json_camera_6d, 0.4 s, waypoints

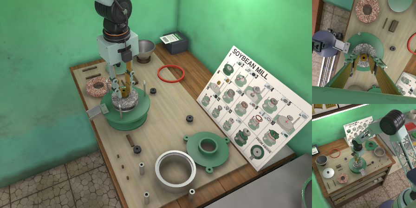R -130 -61 987, 0 70 72, 79 -44 43, 38. Base. Camera 835, 0 -70 -72
{"arm": {"position": [-0.130, -0.061, 0.987], "rotation": [-0.619, -0.565, 0.545, 0.785, -0.442, 0.433], "gripper": 0.038}, "base": [0.000, 0.000, 0.000]}

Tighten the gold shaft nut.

{"arm": {"position": [-0.130, -0.061, 0.986], "rotation": [-0.973, -0.164, 0.163, 0.231, -0.701, 0.674], "gripper": 0.038}, "base": [0.000, 0.000, 0.000]}
